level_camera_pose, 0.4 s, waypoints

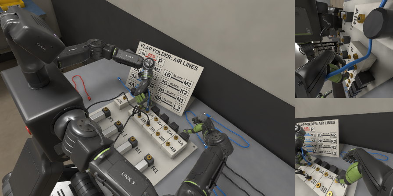R 229 668 497, -52 73 44, 64 -1 76, 60, tips 15 10 125, 21 84 125, 4 85 125, -12 85 122, -28 87 110. L 40 738 669, 46 67 -59, 80 -1 61, 13, tips 15 -27 125, 15 -66 125, 7 -44 72, -10 -41 65, -21 -39 60. Base. Camera 826, 4 71 70, 100 -6 0
R557667374448573544564499576060t500500500i500500500m500500500r500500500l500500500 L510685417546567441580499561013t500500500i500500500m500500500r500500500l500500500 B500500500

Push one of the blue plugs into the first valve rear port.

R558667374448573544564499576060 L510684417546567441579499561010t500496500i500503500m500500502r500501502
